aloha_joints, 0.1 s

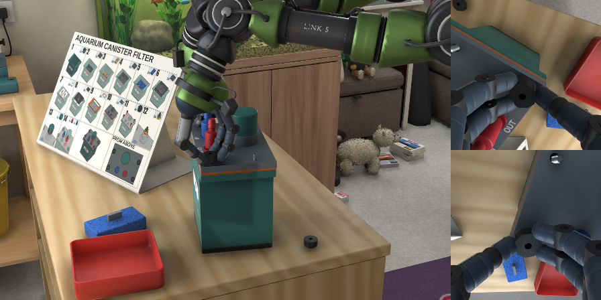R joints -16 38 55 -31 -81 -104, 720 -89 209, -3 13 -99, -53 84 13, 14, tips 0 -16 144, 12 14 145, -12 16 146. L joints -15 30 67 -24 -72 -129, 698 87 207, -7 -11 -99, 84 53 -12, 14, tips 0 15 144, 12 -16 146, -12 -15 145. Torso joints 845. Base. Camera 666 1128 672, 0 -92 -40, -100 0 -2
[-0.263, 0.527, 1.174, -0.410, -1.259, -2.251, 0.11, 0.000, 0.015, 0.144, 0.012, -0.016, 0.146, -0.012, -0.015, 0.145, -0.274, 0.657, 0.963, -0.549, -1.407, -1.807, 0.11, 0.000, -0.016, 0.144, 0.012, 0.014, 0.145, -0.012, 0.016, 0.146, 0.845, 0.000, 0.000, 0.000]

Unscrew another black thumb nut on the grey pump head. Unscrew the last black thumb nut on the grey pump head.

[-0.294, 0.587, 1.080, -0.577, -1.517, -1.686, 0.00, 0.000, -0.010, 0.130, 0.012, 0.005, 0.136, -0.012, 0.004, 0.136, -0.245, 0.591, 1.068, -0.347, -1.173, -2.391, 0.00, 0.000, 0.010, 0.129, 0.012, -0.007, 0.135, -0.012, -0.005, 0.136, 0.845, 0.000, 0.000, 0.001]
